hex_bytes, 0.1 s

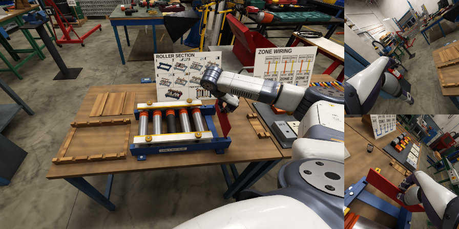R 251 505 506, 0 100 0, 100 0 9, 0, tips 16 39 124, 23 53 125, 7 51 125, -10 43 56, -22 41 51. L -530 172 88, -19 91 38, 41 42 -81, 96, tips 15 12 123, 21 -106 124, 4 -106 125, -13 -107 122, -28 -104 102. Base. Camera 657, 0 72 69, 100 0 0

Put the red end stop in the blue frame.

8007FA804800800800FEF800800800800800800800800800800800800800800800800800800800800800000800800800800800800800800800800800800800800800800800800
